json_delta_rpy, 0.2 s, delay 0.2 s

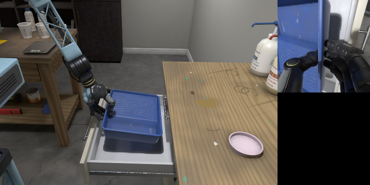R 474 -289 769, 0 -36 -93, 0 93 -36, 0, tips 0 -14 175, 30 9 178, 0 10 178, -30 10 178. Camera -374 -472 1443, 84 2 -54, 3 -100 1

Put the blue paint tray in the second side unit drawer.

{"arm": {"position": {"x": 0.0, "y": -10.5, "z": -13.9}}}
